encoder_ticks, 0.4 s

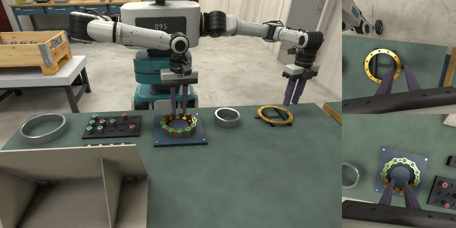R joints 102 2 -101 99 -80 78 89, 353 62 949, 1 0 -100, 11 -99 0, 29. L joints 123 110 -117 110 82 -98 18, 277 546 928, 0 0 -100, -28 96 0, 34. Torso joints 380. Base. Camera 1078 24 1405, -84 1 -55, 2 100 -2
3206,2073,904,3175,1134,2938,3058,29,3446,3304,720,3304,2976,935,2258,34,380,0,0,2048

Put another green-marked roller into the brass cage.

3224,2252,878,3358,1118,2920,2983,29,3446,3304,720,3305,2975,934,2259,34,380,0,0,2048
